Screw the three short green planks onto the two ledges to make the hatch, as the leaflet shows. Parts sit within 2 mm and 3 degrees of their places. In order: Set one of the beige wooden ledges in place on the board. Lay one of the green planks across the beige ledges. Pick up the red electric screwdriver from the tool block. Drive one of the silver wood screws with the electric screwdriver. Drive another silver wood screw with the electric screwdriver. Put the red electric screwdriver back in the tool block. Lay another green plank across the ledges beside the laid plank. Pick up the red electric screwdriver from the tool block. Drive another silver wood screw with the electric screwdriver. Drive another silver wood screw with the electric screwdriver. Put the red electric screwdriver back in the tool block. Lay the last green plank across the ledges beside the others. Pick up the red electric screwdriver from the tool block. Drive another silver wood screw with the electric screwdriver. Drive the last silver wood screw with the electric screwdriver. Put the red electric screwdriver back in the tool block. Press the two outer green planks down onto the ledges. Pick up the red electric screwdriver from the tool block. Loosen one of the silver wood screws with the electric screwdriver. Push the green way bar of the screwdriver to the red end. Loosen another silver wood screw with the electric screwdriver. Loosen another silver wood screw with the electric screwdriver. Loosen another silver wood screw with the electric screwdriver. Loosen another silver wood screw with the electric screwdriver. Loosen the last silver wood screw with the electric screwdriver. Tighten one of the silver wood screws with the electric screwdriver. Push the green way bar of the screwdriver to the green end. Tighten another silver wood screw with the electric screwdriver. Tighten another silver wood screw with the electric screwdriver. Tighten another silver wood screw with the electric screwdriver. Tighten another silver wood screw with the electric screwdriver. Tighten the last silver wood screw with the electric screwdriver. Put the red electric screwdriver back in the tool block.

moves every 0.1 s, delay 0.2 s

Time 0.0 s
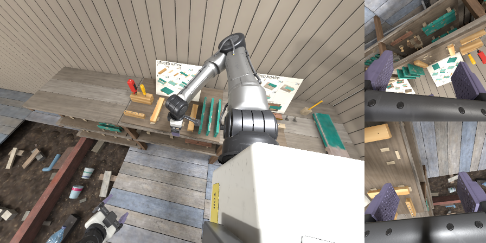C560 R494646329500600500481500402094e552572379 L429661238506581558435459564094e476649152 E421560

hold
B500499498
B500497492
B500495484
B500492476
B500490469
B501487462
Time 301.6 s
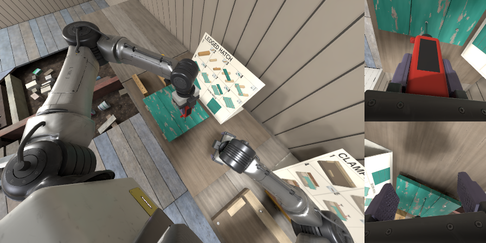C568 R541631277505594533457532416094e600610212 L504620316506599490582501557042e424568345 E541568

hold
L499502498e500496500
L501489500
L513480508
L527478518
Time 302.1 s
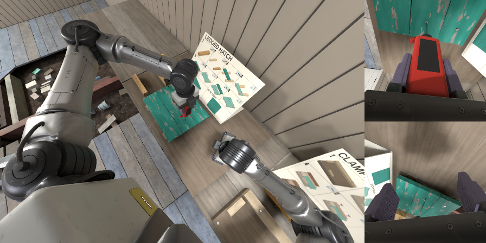C568 R541631277505594532457531416094e600610213 L504618316506599491583500556042e424565346 E541568

L536486524
L537495524
L529500519
L520500513
L510499507
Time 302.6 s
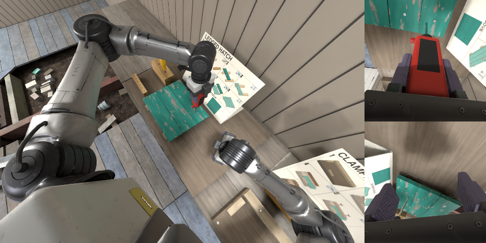C568 R541631277505594533457532416094e600610212 L521613327506599490583500556042e437564346 E541568

hold
hold
hold
L500509500
L501517500e501506500
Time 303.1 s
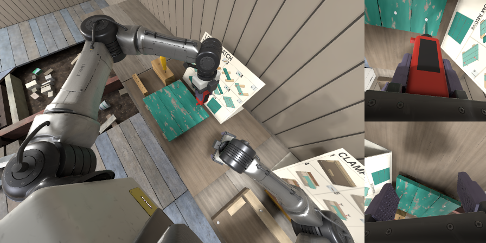C568 R541631277505594533457532416094e600610212 L523613329507599491583500556042e439564346 E541568

L500516499e502504500
L500510500
L500506501
L500507500
L500509499501500500500
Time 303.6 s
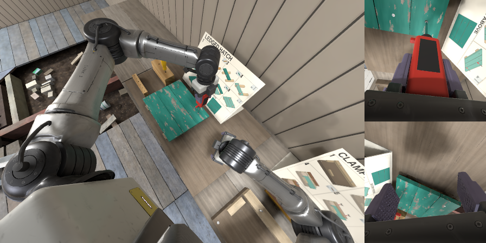C568 R541631277505594533457532416094e600610212 L523618329506599490583500556042e440566346 E541568

L500510499
L500510499
L499512499
L499513499
L499514498
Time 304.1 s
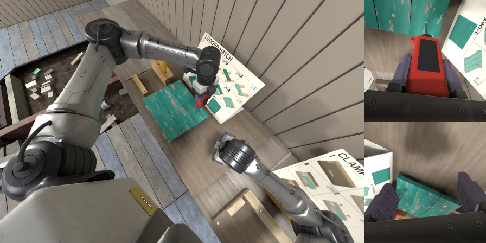C568 R541631277505594533457532416094e600610212 L524619329506599490583501556042e440566346 E541568

L499514498
L499515498
hold
L499515498
L499516498
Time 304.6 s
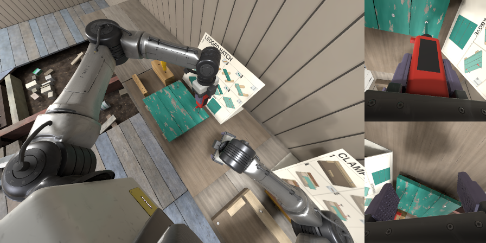C568 R541631277505594533457532416094e600610212 L524619329506599490583501556042e441567346 E541568

hold
L499516498
L499516498
L499516498
L499516498
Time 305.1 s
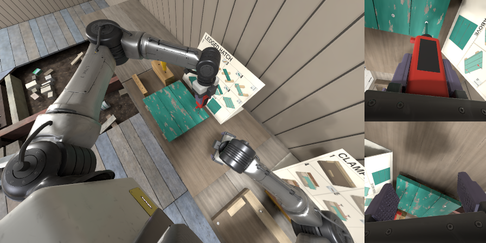C568 R541631277505594533457532416094e600610212 L524620329505599490582501557042e441567346 E541568

L499516498
hold
hold
hold
hold
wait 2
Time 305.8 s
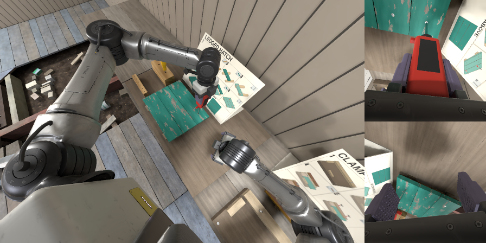C568 R541631277505594533457532416094e600610212 L524620329505599490582501558042e441567346 E541568

hold
hold
L499516498
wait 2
L498503498
L497490501
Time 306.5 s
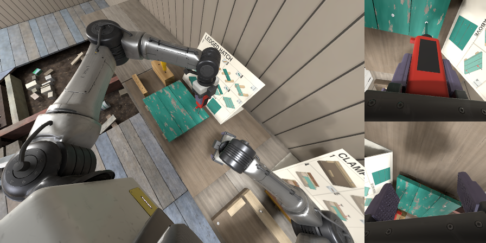C568 R541631277505594533457532416094e600610212 L524620329505599490582501557042e441567346 E541568

L491480512
L484477526500501500500
L477486536
L474495540e474497499
L473500541e473496498
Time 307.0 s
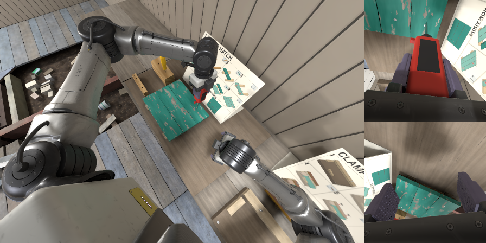C568 R541631277505594533457532416094e600610212 L520614334506599491583500555042e435564346 E541568

L473499542
L473499543
L473499542
L474500540
L476500537
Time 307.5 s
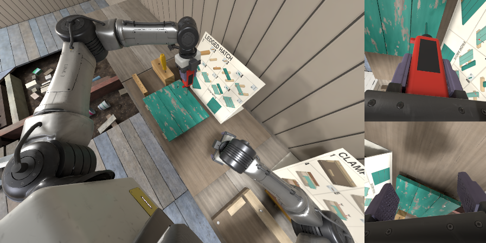C568 R541631277505594533457532416094e600610212 L505612357506599490584500555042e422564345 E541568

L481499529
L487499520
L494499510
hold
hold
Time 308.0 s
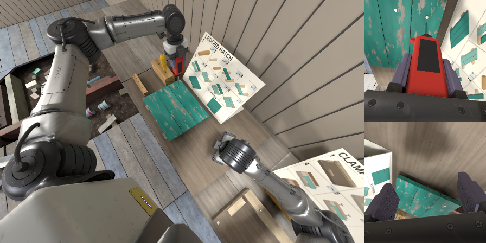C568 R541631277505594533457532416094e600610212 L493612375506599491583500555042e416565344 E541568

hold
L500500501
L500503501
L500510500e500501499
L500513500e500501500
L500510500
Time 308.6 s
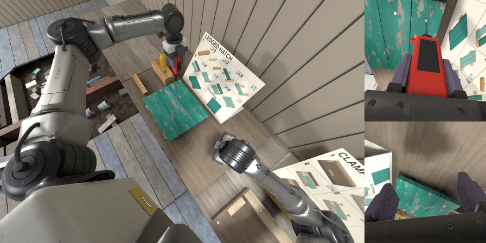C568 R541631277505594533457532416094e600610212 L493614375506599491583500555042e416565344 E541568

L500506500
L500506500
L500508500501499500500
L500509499
L500511499
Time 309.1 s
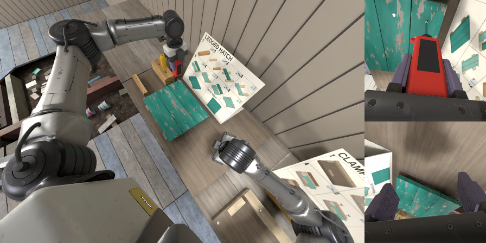C568 R541631277505594533457532416094e600610212 L493617375506599490584500555042e416566344 E541568

L500511499
L500512499
L500513499
L499514499
L499514498
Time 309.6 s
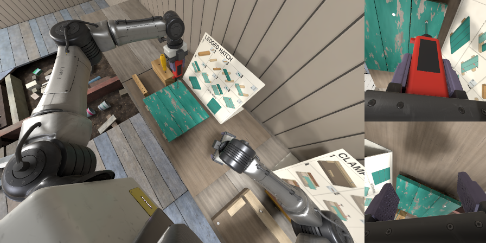C568 R541631277505594533457532416094e600610212 L493618375506599490583501556042e417566344 E541568

L499514498
hold
L500515498
hold
hold
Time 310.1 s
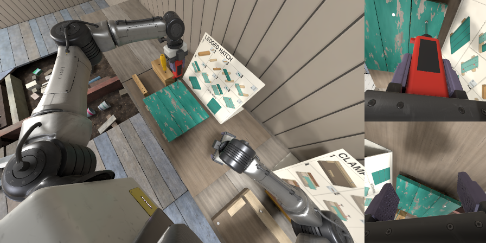C568 R541631277505594533457532416094e600610212 L493618375506599490583501556042e417566344 E541568

L499515498
hold
L499515499
hold
L500515498
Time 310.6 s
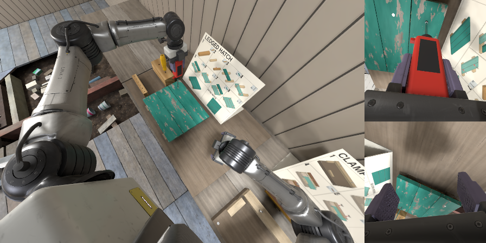C568 R541631277505594533457532416094e600610212 L493618375506599490583501556042e417567344 E541568

hold
L499515498
L499515498
hold
L499515498
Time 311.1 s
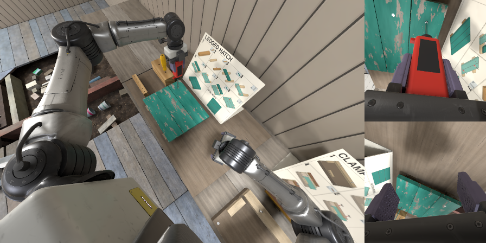C568 R541631277505594533457532416094e600610212 L493619375506599490582501557042e417567344 E541568

hold
L499515498
L500515498
L500515498
L499515498
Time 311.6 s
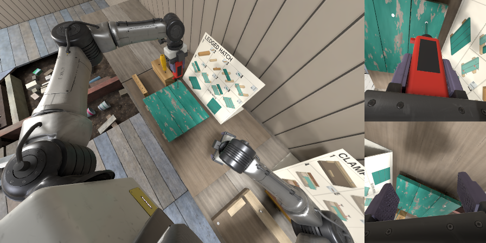C568 R541631277505594533457532416094e600610212 L493619375506599490582501557042e417567344 E541568

L499515498
L499516498
hold
hold
hold
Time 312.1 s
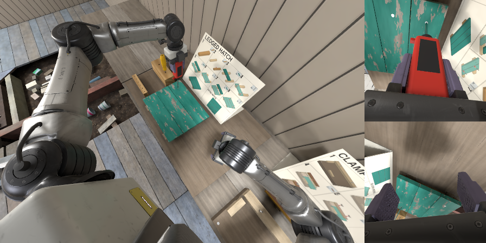C568 R541631277505594533457532416094e600610212 L493620375506599490582501557042e417567344 E541568

L499516498
hold
hold
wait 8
L499501498
L496487499
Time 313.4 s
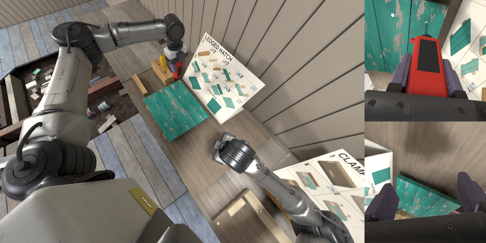C568 R541631277505594533457532416094e600610212 L493620375506599490582501558042e417567344 E541568

L483476503
L467472509
L454479512
L449487512e465493488
L450492514
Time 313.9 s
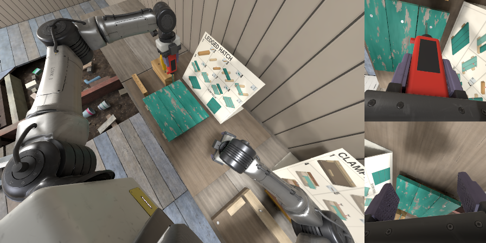C568 R541631277505594533457532416094e600610212 L483611377506599491583499556042e410565342 E541568

L452493520
L458495530
L466497539
L479499546
L493500550
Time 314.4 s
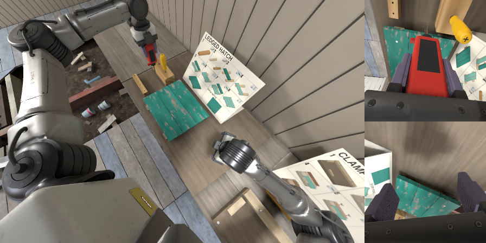C568 R541631277505594533457532416094e600610212 L456607391506599491583500556042e396563337 E541568

L508501549
L517501546e560496516
L518501536
L514500526
L508501514
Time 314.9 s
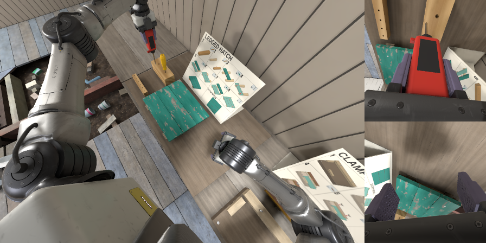C568 R541631277505594533457532416094e600610212 L458607415507599490583500556042e421562345 E541568

hold
hold
hold
hold
hold
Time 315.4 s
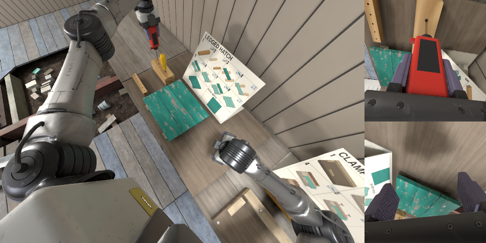C568 R541631277505594533457532416094e600610213 L460608419506599491583500556042e429563346 E541568

hold
L501498500
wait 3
L499507501
L499514501
L500517500
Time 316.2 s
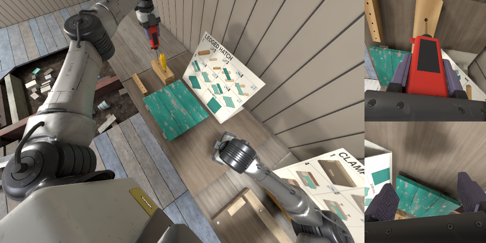C568 R541631277505594533457532416094e600610212 L460608419506599491583500556042e429563346 E541568

L500518500
L500525501
L500530500
L500529500
L500524501
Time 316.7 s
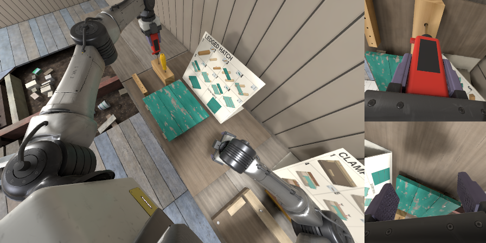C568 R541631277505594533457532416094e600610212 L460618419506599491583500556042e430568346 E541568

L500513501
hold
hold
hold
hold
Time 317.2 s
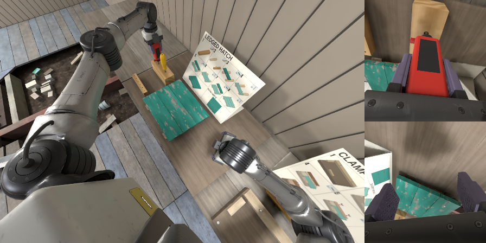C568 R541631277505594533457532416094e600610213 L460629419506599491583500556042e431573346 E541568

L499499501
hold
hold
L499498500
hold
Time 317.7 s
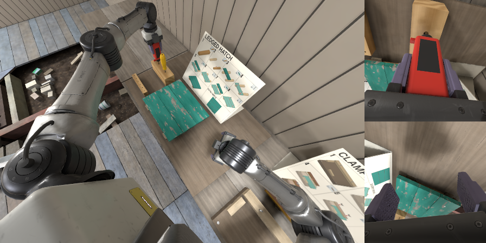C568 R541631277505594533457532416094e600610213 L460629419507599491583500556042e431573346 E541568

hold
L500500501500500500524
hold
hold
hold
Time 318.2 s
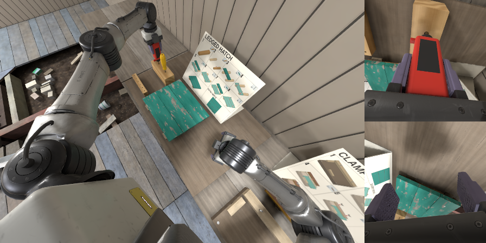C568 R541631277505594533457532416094e600610212 L460629419507599491583500556044e431574346 E541568

hold
hold
L500493500
L500479500
L499465500501500500528
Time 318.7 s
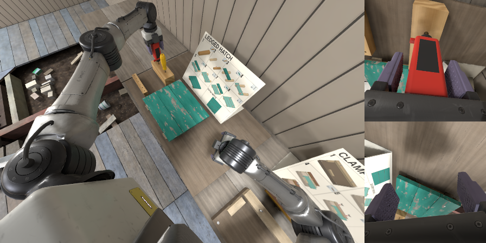C568 R541631277505594533457532416094e600610212 L460628419506599491583500556066e431573346 E541568

Re500500499 L497455498502500500500e483475499
L493460494505500501500
L488478489509500501500
L483492484512500501500
L480496480515500501500
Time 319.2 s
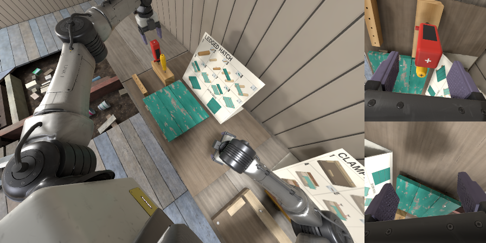C568 R541631277505594533457532416094e600610212 L457609416505600500583496556086e416564344 E541568

L479496478517500501500
L479496478517499501500
L480496479516499501500
L485497483513500501500
L489498488509500500500
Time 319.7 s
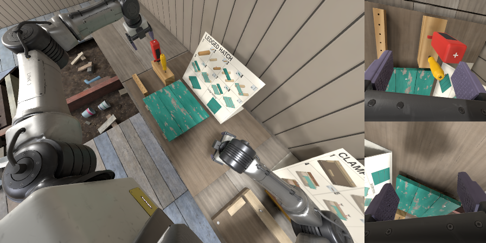C568 R541631277505594533457531416094e600610212 L447607406502596527583483554094e392564335 E541568

L494499494505500500500
hold
hold
L501500500
hold
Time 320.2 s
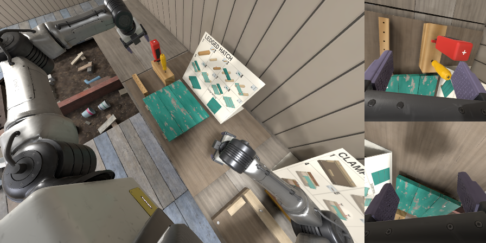C568 R541631277505594533457532416094e600610212 L442606401502592539583477551094e381565328 E541568

L500500499
hold
hold
hold
hold
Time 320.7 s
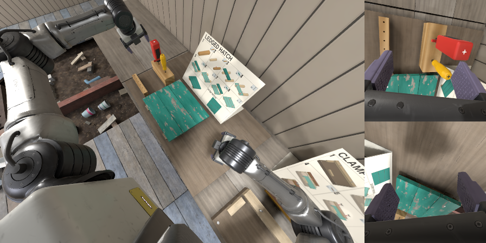C568 R541631277505594533457532416094e600610212 L443606401502592539583477551094e381565328 E541568

hold
hold
hold
hold
hold
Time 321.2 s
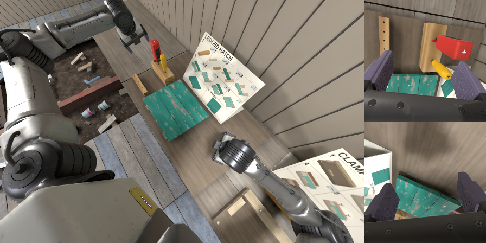C568 R541631277505594533457532416094e600610212 L443606401502592539583477551094e381565328 E541568

done
